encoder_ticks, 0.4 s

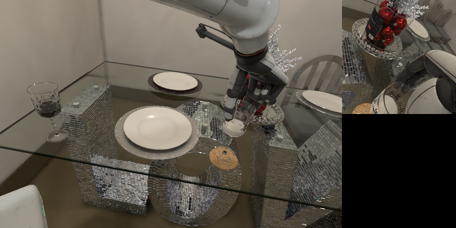R joints 8 14 87 -5 49 -25, 723 -57 973, 0 0 -100, 100 0 0, 66, tips 21 20 177, 33 107 178, 9 107 178, -14 61 80, -31 60 72. Torso joints 351. Camera 260 -301 1251, 53 64 -55, 80 -59 9
2144,2206,3041,1988,2607,1759,66,21,20,177,33,107,178,9,107,178,-14,61,80,-31,60,72,351

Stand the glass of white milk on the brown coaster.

2144,2210,3050,1994,2590,1761,51,22,38,175,33,98,177,8,98,176,-14,62,79,-31,59,72,351
